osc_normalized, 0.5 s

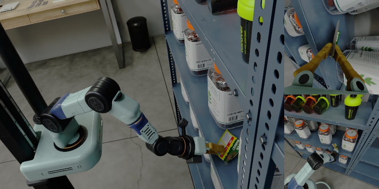R 524 -101 905, 81 17 -56, 56 -46 69, 0. Camera 359 -594 1574, -4 78 -62, 98 -9 -18

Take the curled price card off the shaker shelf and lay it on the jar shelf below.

[0.006, 0.001, -0.009, 0.000, 0.000, 0.000, 0.72]
